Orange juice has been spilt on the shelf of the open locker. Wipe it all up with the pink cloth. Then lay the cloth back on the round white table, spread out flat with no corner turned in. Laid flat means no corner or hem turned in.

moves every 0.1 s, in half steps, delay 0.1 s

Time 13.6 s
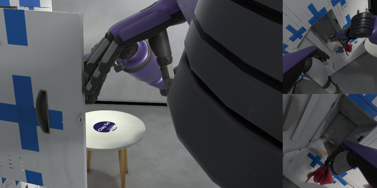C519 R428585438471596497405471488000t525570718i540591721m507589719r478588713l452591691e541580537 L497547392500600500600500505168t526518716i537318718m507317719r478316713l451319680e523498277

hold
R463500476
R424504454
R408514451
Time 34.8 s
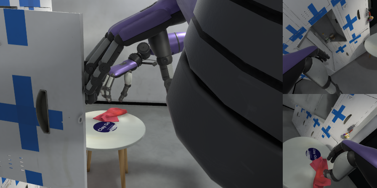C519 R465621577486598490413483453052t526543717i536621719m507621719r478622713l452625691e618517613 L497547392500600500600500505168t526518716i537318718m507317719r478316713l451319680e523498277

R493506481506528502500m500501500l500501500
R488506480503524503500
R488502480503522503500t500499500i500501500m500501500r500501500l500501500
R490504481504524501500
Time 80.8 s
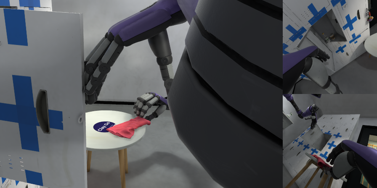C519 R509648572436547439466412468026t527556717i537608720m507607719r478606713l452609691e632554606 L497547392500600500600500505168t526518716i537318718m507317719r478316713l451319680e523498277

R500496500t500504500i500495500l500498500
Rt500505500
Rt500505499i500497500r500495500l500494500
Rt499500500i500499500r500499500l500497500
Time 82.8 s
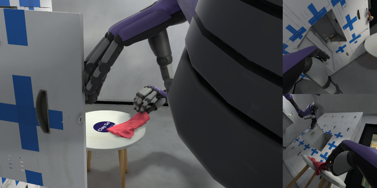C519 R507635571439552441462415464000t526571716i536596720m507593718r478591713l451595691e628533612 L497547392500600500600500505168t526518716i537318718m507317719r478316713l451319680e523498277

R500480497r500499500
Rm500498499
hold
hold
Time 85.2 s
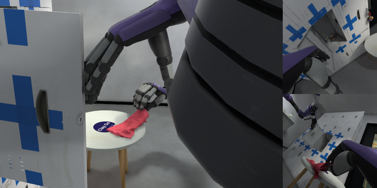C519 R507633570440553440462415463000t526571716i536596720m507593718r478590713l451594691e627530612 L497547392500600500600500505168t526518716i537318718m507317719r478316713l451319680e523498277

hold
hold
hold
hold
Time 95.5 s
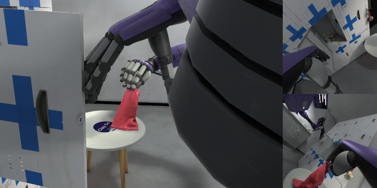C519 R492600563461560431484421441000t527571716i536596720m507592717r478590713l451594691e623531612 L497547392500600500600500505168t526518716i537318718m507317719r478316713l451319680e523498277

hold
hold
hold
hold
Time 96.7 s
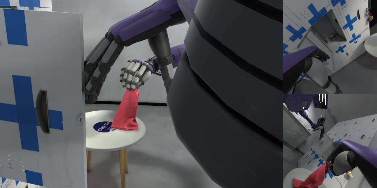C519 R492600562461560431484421441000t527571716i536596720m507592717r478590713l451594691e623531612 L497547392500600500600500505168t526518716i537318718m507317719r478316713l451319680e523498277

hold
hold
hold
hold
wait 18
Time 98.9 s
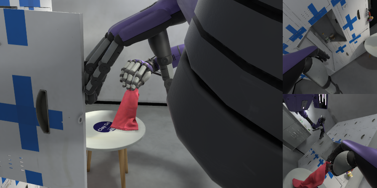C519 R492600562461560431484421441000t527571716i536596720m507592717r478590713l451594691e623531612 L497547392500600500600500505168t526518716i537318718m507317719r478316713l451319680e523498277

hold
hold
hold
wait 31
R507496501507492511500e493568486
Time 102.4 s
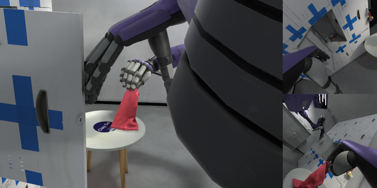C519 R492600562461560431484421441000t527571716i536596720m507592717r478590713l451594691e623531612 L497547392500600500600500505168t526518716i537318718m507317719r478316713l451319680e523498277

R504496501513482522500
R503498500513480524500
R504498498513480524500
R504498498516476527500
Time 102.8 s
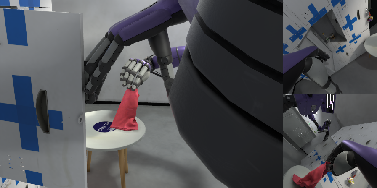C519 R492600563460560431504425433000t527571716i536596720m507592717r478590713l451594691e620542609 L497547392500600500600500505168t526518716i537318718m507317719r478316713l451319680e523498276

R503496500519474530500
R501498498520472532500
R503496500523468535500
R504498498528462542500
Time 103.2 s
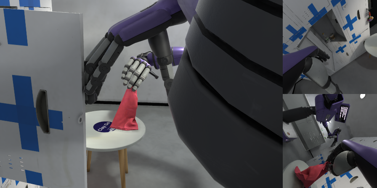C519 R492600563459559430535440428000t527571716i536596720m507592717r478590713l451594691e612549606 L497547392500600500600500505168t526518716i537318718m507317719r478316713l451319680e523498276

R501496498531458547500
R501498498532456548500
R503496500534456550500
R503496500534454550500
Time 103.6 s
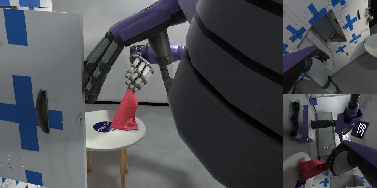C519 R492600562459559430574476437000t527571716i536596720m507592717r478590713l451594691e604549604 L497547392500600500600500505168t526518716i537318718m507317719r478316713l451319680e523498277

R504496501530462541500e473486498
R504496501517480520500
Ri500489496
hold
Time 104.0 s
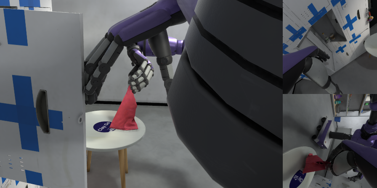C519 R492600562460560431589507455000t528571716i536596720m507592717r478590713l451594691e603545605 L497547392500600500600500505168t526518716i537318718m507317719r478316713l451319680e523498277

R503500500
hold
hold
hold
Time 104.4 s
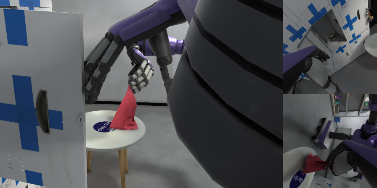C519 R492600563461561431589505454000t528571716i537596720m507592717r478590713l451594691e602545605 L497547392500600500600500505168t526518716i537318718m507317719r478316713l451319680e523498277

hold
hold
hold
hold
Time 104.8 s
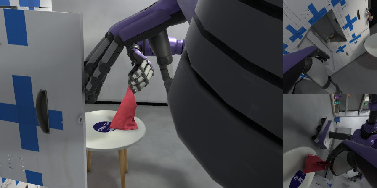C519 R492600563461561431589505454000t528571716i537596720m507592717r478590713l451594691e602545605 L497547392500600500600500505168t526518716i537318718m507317719r478316713l451319680e523498277

hold
hold
hold
hold
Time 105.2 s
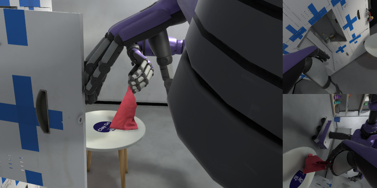C519 R492600563461561431589505454000t528571716i537596720m507592717r478590713l451594691e602545605 L497547392500600500600500505168t526518716i537318718m507317719r478316713l451319680e523498277

hold
hold
hold
hold
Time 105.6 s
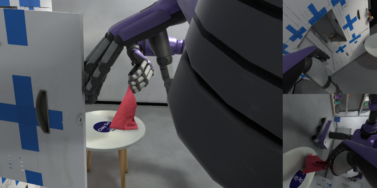C519 R492600563461561431589505454000t528571716i537596720m507592717r478590713l451594691e602545605 L497547392500600500600500505168t526518716i537318718m507317719r478316713l451319680e523498277

hold
hold
hold
hold
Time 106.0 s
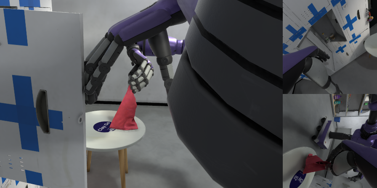C519 R492600563461561431589505454000t528571716i537596720m507592717r478590713l451594691e602545605 L497547392500600500600500505168t526518716i537318718m507317719r478316713l451319680e523498277

hold
hold
hold
hold
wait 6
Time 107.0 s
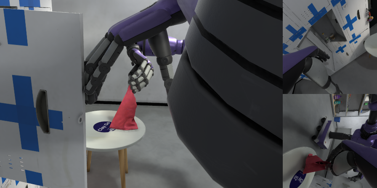C519 R492600563461561431589505454000t528571716i537596720m507592717r478590713l451594691e602545605 L497547392500600500600500505168t526518716i537318718m507317719r478316713l451319680e523498277

hold
hold
hold
hold
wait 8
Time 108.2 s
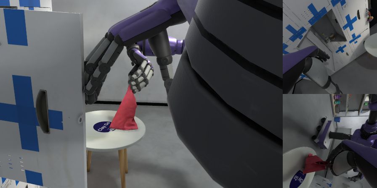C519 R492600563461561431589505454000t528571716i537596720m507592717r478590713l451594691e602545605 L497547392500600500600500505168t526518716i537318718m507317719r478316713l451319680e523498277

hold
hold
hold
hold
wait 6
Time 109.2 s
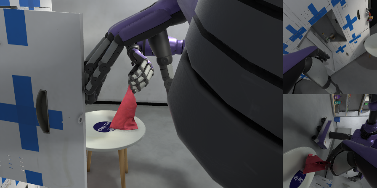C519 R492600563461561431589505454000t528571716i537596720m507592717r478590713l451594691e602545605 L497547392500600500600500505168t526518716i537318718m507317719r478316713l451319680e523498277

hold
hold
hold
hold
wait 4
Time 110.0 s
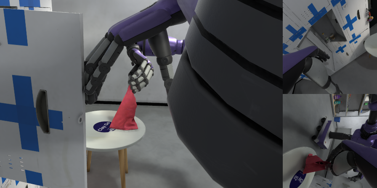C519 R492600563461561431589505454000t528571716i537596720m507592717r478590713l451594691e602545605 L497547392500600500600500505168t526518716i537318718m507317719r478316713l451319680e523498277

hold
hold
hold
hold
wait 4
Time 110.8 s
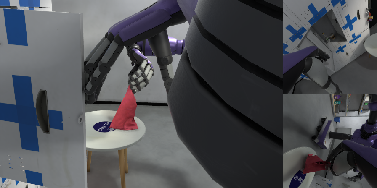C519 R492600563461561431589505454000t528571716i537596720m507592717r478590713l451594691e602545605 L497547392500600500600500505168t526518716i537318718m507317719r478316713l451319680e523498277

hold
hold
hold
hold
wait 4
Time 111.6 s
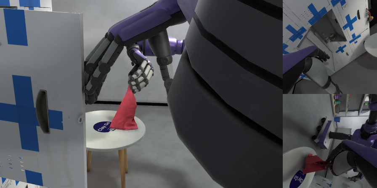C519 R492600563461561431589505454000t528571716i537596720m507592717r478590713l451594691e602545605 L497547392500600500600500505168t526518716i537318718m507317719r478316713l451319680e523498277

hold
hold
hold
hold
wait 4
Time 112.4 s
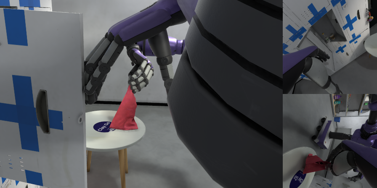C519 R492600563461561431589505454000t528571716i537596720m507592717r478590713l451594691e602545605 L497547392500600500600500505168t526518716i537318718m507317719r478316713l451319680e523498277

hold
hold
hold
hold
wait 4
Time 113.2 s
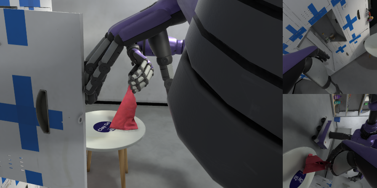C519 R492600563461561431589505454000t528571716i537596720m507592717r478590713l451594691e602545605 L497547392500600500600500505168t526518716i537318718m507317719r478316713l451319680e523498277

hold
hold
hold
hold
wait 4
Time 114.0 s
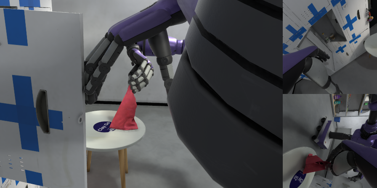C519 R492600563461561431589505454000t528571716i537596720m507592717r478590713l451594691e602545605 L497547392500600500600500505168t526518716i537318718m507317719r478316713l451319680e523498277

hold
hold
hold
hold
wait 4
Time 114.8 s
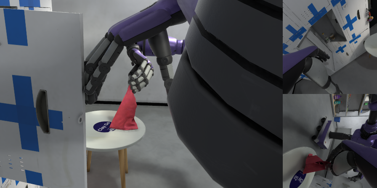C519 R492600563461561431589505454000t528571716i537596720m507592717r478590713l451594691e602545605 L497547392500600500600500505168t526518716i537318718m507317719r478316713l451319680e523498277

hold
hold
hold
hold
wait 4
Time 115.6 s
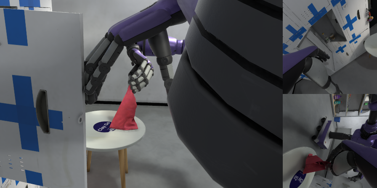C519 R492600563461561431589505454000t528571716i537596720m507592717r478590713l451594691e602545605 L497547392500600500600500505168t526518716i537318718m507317719r478316713l451319680e523498277

R507500501495510490500
R509502502490520478500
R512504505488524474500
R512504505485522474500
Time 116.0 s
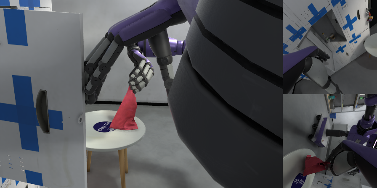C519 R493601563461562432582491444000t527571716i537596720m507592717r478590713l451594691e604545605 L497547392500600500600500505168t526518716i537318718m507317719r478316713l451319680e523498276

R510502503485522474500
R510504503487522476500
R510504503487522476500
R512502505487522476500
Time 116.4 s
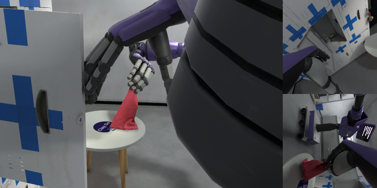C519 R494602563462564433567469433000t527571716i537596720m507592717r478590713l451594691e606546606 L497547392500600500600500505168t526518716i537318718m507317719r478316713l451319680e523498277

R510504506487522476500
R510504503487522476500
R512502502487522476500
R510502503488522477500
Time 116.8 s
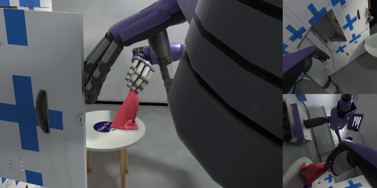C519 R496603564464565433546450426000t526571716i537596720m507592717r478590713l451594691e611544607 L497547392500600500600500505168t526518716i537318718m507317719r478316713l451319680e523498276

R512502505488522477500
R512502505487522476500
R512504505487522476500
R512504505487522476500
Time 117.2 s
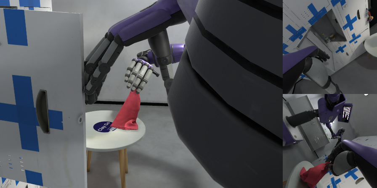C519 R497604565466566434522437426000t526571716i537596720m507593718r478590713l451594691e616540609 L497547392500600500600500505168t526518716i537318718m507317719r478316713l451319680e523498277

R513502503488522477500
R513502503488522477500
R515500504488522477500
R515502504487522476500
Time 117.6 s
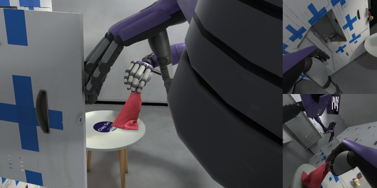C519 R499605566467567433495428431000t525571716i537596720m507593718r478590713l451594691e621530612 L497547392500600500600500505168t526518716i537318718m507317719r478316713l451319680e523498277

R516504506488520477500
R517508504491518479500
R518518507496514483500
R515528507501508490500
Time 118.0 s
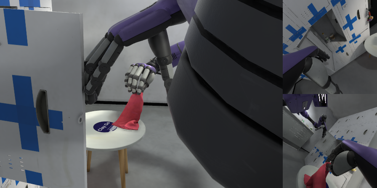C519 R500608567469567433473426439000t525571716i537596719m507593718r478590713l451594691e620519613 L497547392500600500600500505168t526518716i537318718m507317719r478316713l451319680e523498277

R512538510504502495500
R508544512505500497500
R501542514507500498500
R493540515506502500500
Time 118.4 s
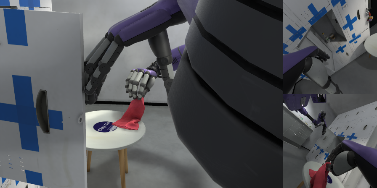C519 R501618570471570435470429436000t525571716i537596719m507593718r478590713l451594691e622530612 L497547392500600500600500505168t526518716i537318718m507317719r478316713l451319680e523498276

R484534515506504500500
R477532515507504498500
R470528517507504498500
R469528515507504498500
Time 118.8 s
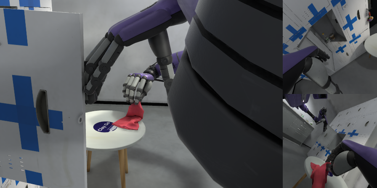C519 R496626574472573437469431434000t525571716i537596719m507593718r478590713l451594691e620543609 L497547392500600500600500505168t526518716i537318718m507317719r478316713l451319680e523498276

R467528517506506500500
R466528516507506501500
R467528517508506499500
R470526514508506499500
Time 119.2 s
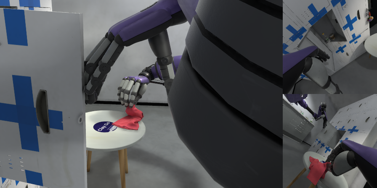C519 R488633577472575440466434433000t525571716i537596719m507593718r478590713l451594691e613553604 L497547392500600500600500505168t526518716i537318718m507317719r478316713l451319680e523498276

R482514509
hold
hold
hold
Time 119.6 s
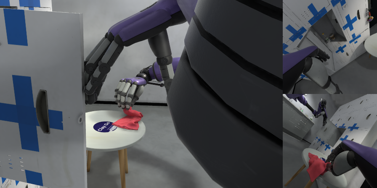C519 R485635579471576442465435432000t525571716i537596719m507593718r478590713l451594691e611555604 L497547392500600500600500505168t526518716i537318718m507317719r478316713l451319680e523498277

hold
hold
R504498501
R504498501
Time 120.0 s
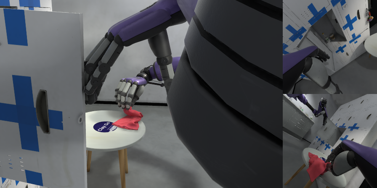C519 R485635579471576443465436432000t525571716i537596719m507593718r478590713l451594691e612554604 L497547392500600500600500505168t526518716i537318718m507317719r478316713l451319680e523498277

hold
hold
hold
R491504492
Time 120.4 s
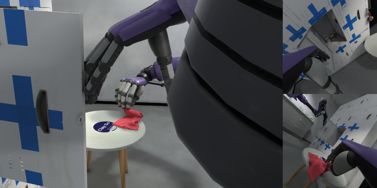C519 R485636579471576443465436432000t525571716i537595719m507593718r478590713l451594691e612554604 L497547392500600500600500505168t526518716i537318718m507317719r478316713l451319680e523498277

R480510486i499491497
R483510486t502507498i499494498m500501500r500503500l500502500
R491500492t502498500i499500499m500505501r500508500l500507500
R497492497t501485502i500512500m500514502r500511499l500515500
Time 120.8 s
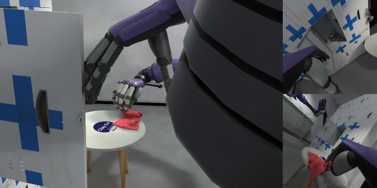C519 R482638577471576442465435432000t525571716i537596719m507595718r478594713l452597691e608558602 L497547392500600500600500505168t526518716i537318718m507317719r478316713l451319680e523498277

R501492498t501492502i500505500m500506501r500508500l500508500
R504494501t500487501i500511500m500510500r500512500l500511500
R506488505t500488500i500512500m500511500r500514500l500513500
R510472513i500511500m500511500r500512500
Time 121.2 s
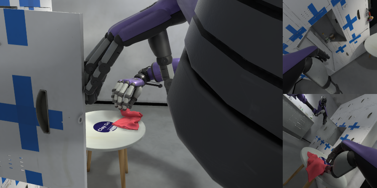C519 R482636577471576443465436432029t526554718i537610719m507610719r478610712l452614691e609557603 L497547392500600500600500505168t526518716i537318718m507317719r478316713l451319680e523498277

R515460523
R519454530
R524460531t500498500i500502500m500502500r500502500l500502500
R536476535496504502500
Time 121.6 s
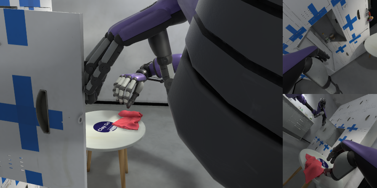C519 R485628583470577443465436432041t526549717i537615719m507616719r478616713l452620691e613549606 L497547392500600500600500505168t526518716i537318718m507317719r478316713l451319680e523498277

R552492541492510504500t500497500i500503500m500503500r500503500l500503500
R565504547488512505500e526488506
R572512548488512505500t500497500i500503500m500503500r500503500l500503500e518482507
R572518545488514505500e515490504
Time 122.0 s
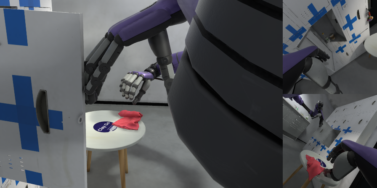C519 R496627593461571442462430440047t526546717i537619719m507619719r478620713l452623691e621540610 L497547392500600500600500505168t526518716i537318718m507317719r478316713l451319680e523498277

R570524541488514505500i500501500m500501500e517512499
R566538530488512505500e518538491
R563552519488512508500
R558562509488514508500
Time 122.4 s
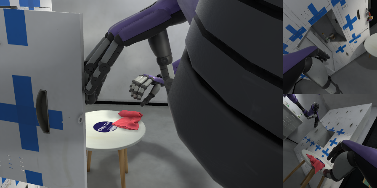C519 R508634600448563442459422452049t526545717i537620719m507620719r478621713l452624691e627541610 L497547392500600500600500505168t526518716i537318718m507317719r478316713l451319680e523498277

R550564503488514508500
R530542499490508505500
hold
R500496497
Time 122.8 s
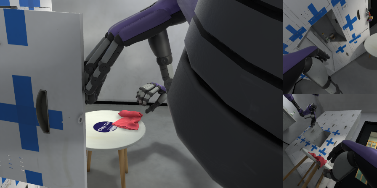C519 R514643601441556442460417461049t526545717i537620719m507620719r478621713l452624691e632552607 L497547392500600500600500505168t526518716i537318718m507317719r478316713l451319680e523498277

hold
hold
hold
hold
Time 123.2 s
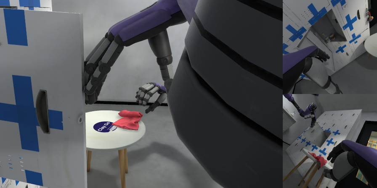C519 R514643601442557442460418460049t526545717i537620719m507620719r478621713l452624691e631551607 L497547392500600500600500505168t526518716i537318718m507317719r478316713l451319680e523498277

R503498497
hold
hold
hold
